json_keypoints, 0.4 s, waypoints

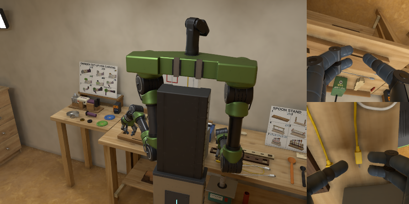R 427 -164 889, -3 5 -100, -98 20 4, 27, tips 0 -23 130, 12 22 130, -12 21 131. L 326 450 1037, 31 3 -95, -9 100 0, 15, tips 0 17 145, 12 -16 146, -12 -16 146. Base. Camera -1201 -209 2030, 87 28 -42, 30 -95 0
{"right": {"points": [430.1, -170.7, 1009.0, 450.0, -168.9, 888.3, 403.7, -159.3, 890.1], "thumb": [0.0, -22.8, 129.7], "index": [11.5, 21.9, 130.3], "middle": [-11.5, 21.4, 130.5]}, "left": {"points": [288.8, 446.4, 1151.3, 324.4, 467.2, 1037.3, 327.6, 432.1, 1037.3], "thumb": [0.0, 16.6, 145.1], "index": [11.5, -15.9, 146.4], "middle": [-11.5, -15.6, 146.4]}, "base": [0.0, 0.0, 0.000]}

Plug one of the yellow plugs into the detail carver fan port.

{"right": {"points": [430.1, -173.7, 969.6, 449.3, -162.4, 849.4, 403.3, -152.3, 852.2], "thumb": [0.0, -21.8, 129.7], "index": [11.5, 20.8, 130.3], "middle": [-11.5, 20.4, 130.5]}, "left": {"points": [288.8, 446.3, 1151.4, 324.4, 467.4, 1037.4, 327.6, 431.8, 1037.4], "thumb": [0.0, 16.8, 145.2], "index": [11.5, -15.6, 146.3], "middle": [-11.5, -16.1, 146.3]}, "base": [-0.1, 0.0, 0.000]}
